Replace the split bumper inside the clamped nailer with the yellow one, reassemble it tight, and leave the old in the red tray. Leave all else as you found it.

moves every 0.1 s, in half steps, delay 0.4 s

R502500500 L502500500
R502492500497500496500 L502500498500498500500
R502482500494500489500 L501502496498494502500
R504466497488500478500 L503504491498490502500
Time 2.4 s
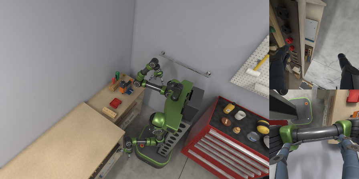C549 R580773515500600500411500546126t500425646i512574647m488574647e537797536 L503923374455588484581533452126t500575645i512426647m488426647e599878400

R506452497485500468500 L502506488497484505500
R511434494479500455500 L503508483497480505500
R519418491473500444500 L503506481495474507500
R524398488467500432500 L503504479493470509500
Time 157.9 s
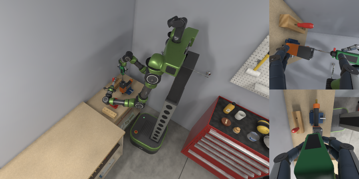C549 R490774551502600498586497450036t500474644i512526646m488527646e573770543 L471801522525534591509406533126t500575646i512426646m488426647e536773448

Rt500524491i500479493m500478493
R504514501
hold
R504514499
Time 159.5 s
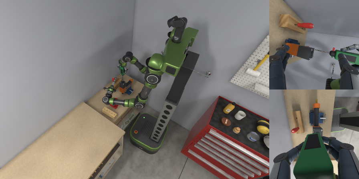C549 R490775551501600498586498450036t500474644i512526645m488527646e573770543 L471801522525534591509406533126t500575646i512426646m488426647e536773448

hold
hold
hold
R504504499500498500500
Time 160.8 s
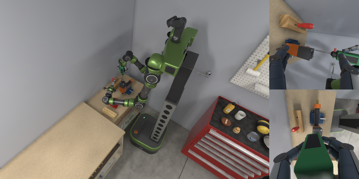C549 R490772551502600498588497453036t500474644i512526646m488527646e573770543 L471801522525534591509406533126t500575646i512426646m488426647e537774448

R514506445
R510508464
R507504481
hold
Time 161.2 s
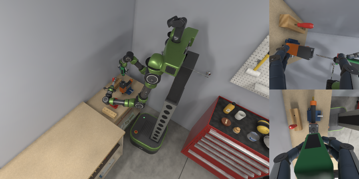C549 R491769543502600498587497450036t500474644i512526646m488527646e571769540 L471801522525534591509406533126t500575646i512426646m488426647e537773448

hold
hold
R504506497
R506514497
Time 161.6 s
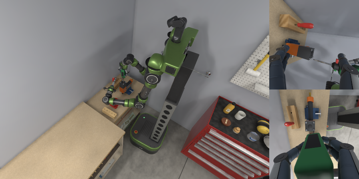C549 R493770536502600498587497450036t500474644i512526646m488527646e573770538 L471801522525534591509406533126t500575646i512426646m488426647e536773448

R506522497500500502500
R504524497
R504520499
hold
hold
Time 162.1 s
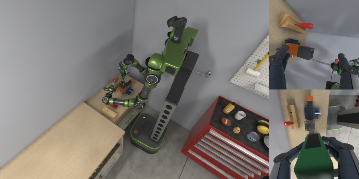C549 R493772535502600498587497450036t500474644i512526646m488527646e573770538 L471801522525534591509406533126t500575646i512426646m488426647e536773448

hold
R502514502
R502516502
hold
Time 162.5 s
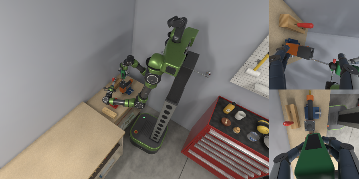C549 R493773535500600498587499450036t500474644i512526645m488528646e575770538 L471801522525534591509406533126t500575646i512426646m488426647e536773448

hold
hold
R504516501
hold
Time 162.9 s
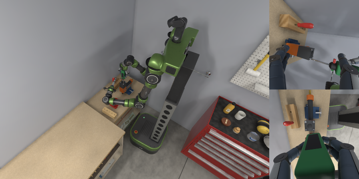C549 R493773535500600498587498450036t500474644i512526645m488528646e575770538 L471801522525534591509406533126t500575646i512426646m488426647e536773448

hold
hold
R504516501
hold
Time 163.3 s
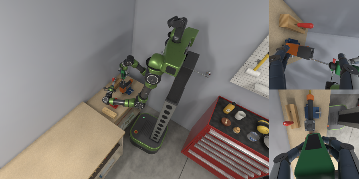C549 R493774535500600498587498450036t500474644i512526645m488528646e575770538 L471801522525534591509406533126t500575646i512426646m488426647e536773448

hold
hold
R504516501
hold
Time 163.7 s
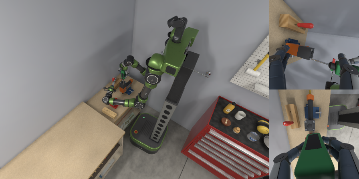C549 R492774535500600498587498450036t500474644i512526645m488528646e575770538 L471801522525534591509406533126t500575646i512426646m488426647e536773448

hold
R506516501
hold
hold
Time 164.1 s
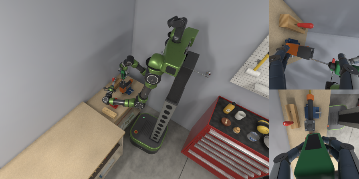C549 R492774535501600498587498450036t500474644i512526645m488528646e575770538 L471801522525534591509406533126t500575646i512426646m488426647e536773448

R504516501
hold
hold
hold
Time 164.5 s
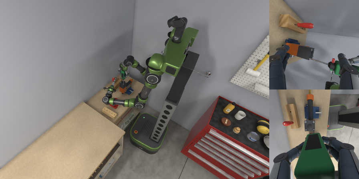C549 R493774535501600498587498450036t500474644i512526645m488528646e576770538 L471801522525534591509406533126t500575646i512426646m488426647e536773448

hold
R506514499
hold
hold
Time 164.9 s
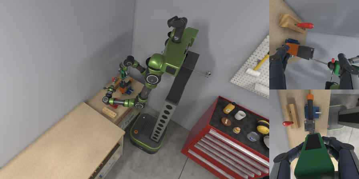C549 R492775535500600498587498450036t500474644i512526645m488528646e576771538 L471801522525534591509406533126t500575646i512426646m488426647e536773448

hold
hold
R504504501500500498500 L512496512
R504494501500496498500 L522492525
R504486501 L535488539
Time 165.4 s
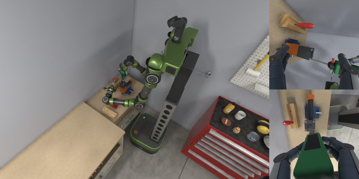C549 R492775535501600498588498452036t500474644i512526645m488528646e576771538 L471801522525534591509406533126t500575646i512426646m488426647e536773448

R504478501500498500500 L542486546
R504472501 L546488545
R504468499 L547492541
L543496528
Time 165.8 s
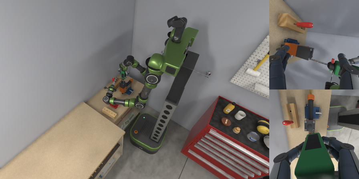C549 R493775535501600498588498453036t500474644i512526645m488528646e576771538 L472801524525534591509406533126t500575646i512426646m488426647e537774448

L535498515
L527500504
L522500497
R502498502 L521500495
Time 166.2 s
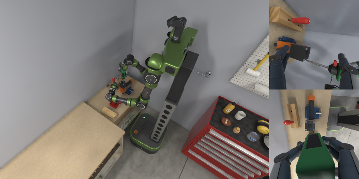C549 R493771535501600498589498454036t500474644i512527646m488528647e575770538 L479799531525534591509406533126t500575646i512426646m488426647e542774448

L519500495
L510500498
L492500503
L472498500
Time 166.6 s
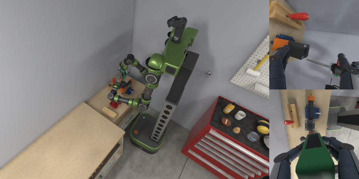C549 R493771535501600498589498454036t500474644i512527646m488528647e573770538 L483799532524534591509406533126t500575646i512426646m488426647e546774447

L459498496
L465498493
hold
hold
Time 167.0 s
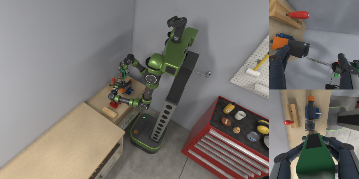C549 R493770535501600498589498454036t500474644i512527646m488528647e573770538 L484799531525534591509406533126t500575646i512426646m488426647e547774446

hold
hold
hold
hold
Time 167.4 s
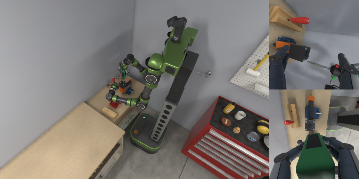C549 R493771535501600498589498454036t500474644i512527646m488528647e573770538 L478799531525534591509406533126t500575646i512426646m488426647e542774448

hold
L502500502
hold
hold
hold
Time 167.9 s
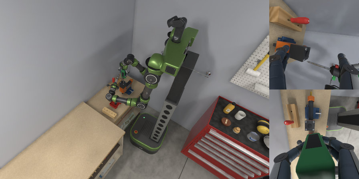C549 R493771535501600498589498454036t500474644i512527646m488528647e574770538 L478799531525534591509406533126t500575646i512426646m488426647e542774448

R502494500 L494498485
R502488500 L485498468
R502482500 L471496444
R502476502 L460494425
R496468513 L454494416
R489464532500502500500 L454494416
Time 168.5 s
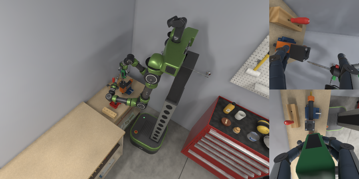C549 R493771535501600498589498454036t500474644i512527646m488528647e573770538 L478799531525534591509406533126t500575646i512426646m488426647e542774448

R476480563500504500500 L462494429
R464506593500508500500 L473494446
R455528614500510500500 L485496468
R451538625500510500500
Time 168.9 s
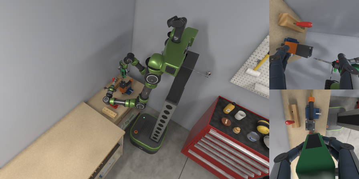C549 R493768536501600498589498454036t500475644i512527646m488528647e572769538 L472799521524534591509406533126t500575646i512426646m488426647e539774447

R449544628500510500500
R449546628500508500500
R453556623500508500500
R456568616500508500500
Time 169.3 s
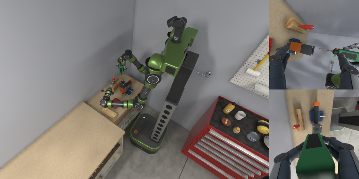C549 R487767547502600498587497451036t500475644i512527646m488528647e567768541 L467798511524534591509406533126t500575646i512426646m488426647e535773446

R460586604500508500500
R465602587500508502500
R476616565
R485624545
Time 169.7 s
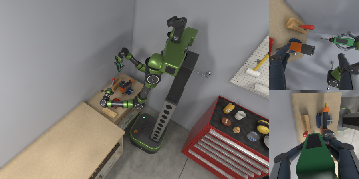C549 R478776569503600497584496446036t500475644i512527646m488528647e564766548 L466798510525534591509406533126t500575646i512426646m488426647e535773446

R492616526500502502500
R498600512
R501572504
R502546500
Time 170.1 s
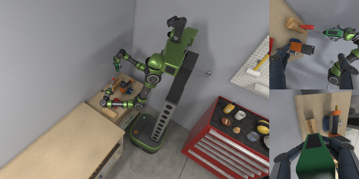C549 R472792583503600496582496443036t500474644i512527646m488528647e563765553 L466798510525534591509406533126t500575646i512426646m488426647e535773446

R502524500
R502510500
hold
hold
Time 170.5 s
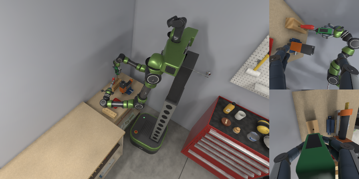C549 R471808586502600496582496443036t500475644i512527646m488528647e566766553 L466798510525534591509406533126t500575646i512426646m488426647e535773446

hold
hold
R502502498
R502508498502500500500
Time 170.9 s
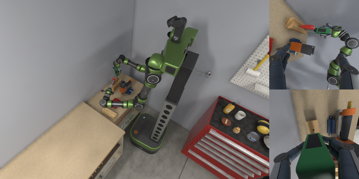C549 R471810586502600497582496443036t500475644i512527646m488528647e567767553 L466798510525534591509406533126t500575646i512426646m488426647e535773446

R504514497
R504518499
R504524499
R502528500
R502536500
R502542500
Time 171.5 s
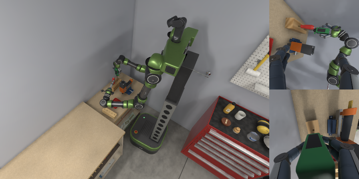C549 R471812585502600497582497443036t500475644i512527646m488528647e567767553 L466798510525534591509406533126t500575646i512426646m488426647e535773446

R502548500
R502550500
R502548500
R502542500
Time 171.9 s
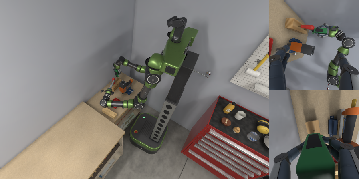C549 R471816585502600497582497443036t500475644i512527646m488528647e567767552 L466798510525534591509406533126t500575646i512426646m488426647e535773446

R502532500
R504524499t500519493i500484496m500483495
Rt500507498i500495499m500494499
Rt500499500i500501500m500501500
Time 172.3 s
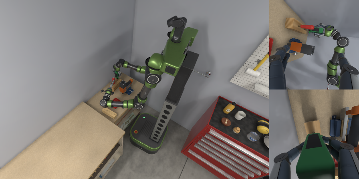C549 R471825585502600497582497443036t500475644i512527646m488528647e568767552 L466798510525534591509406533126t500575646i512426646m488426647e535773446

Rt500498500i500502500m500502500
Rt500497500i500503500m500503500
Rt500496500i500504500m500504500
Rt500493501i500505500m500505500
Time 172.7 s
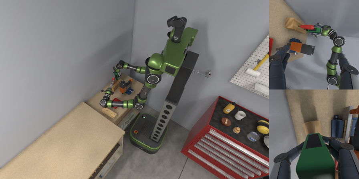C549 R471830585502600497582497443037t500474644i512527646m488528647e568767552 L466798510525534591509406533126t500575646i512426646m488426647e535773446

Rm500503500
hold
hold
Rt500499500
hold
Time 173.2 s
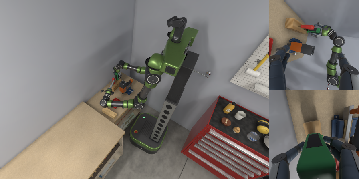C549 R471830585502600497582497443047t500469645i512532646m488533647e568767552 L466798510525534591509406533126t500575646i512426646m488426647e535773446

hold
R502488500t500497500i500503500m500503499
R502472500
R502444500t500498500m500502500
R502418500
R502396500
R502382500
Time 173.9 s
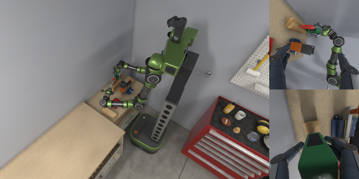C549 R471829585502600497582497443054t500464645i512535646m488535647e568767552 L466798510525534591509406533126t500575646i512426646m488426647e535773446

R502380500
R502382500
R502394500
R502406500
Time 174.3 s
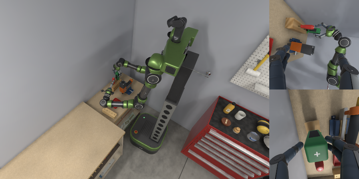C549 R471819585502600498582497443058t500462645i512537646m488537647e568767552 L466798510525534591509406533126t500575646i512426646m488426647e535773446

R502428500
R502448500
R502470500
hold
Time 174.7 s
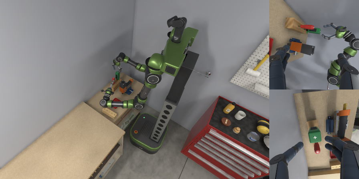C549 R471801585502600498582497442058t500462645i512537646m488537647e565766553 L466798510525534591509406533126t500575646i512426646m488426647e534773446

R502494500
hold
hold
hold
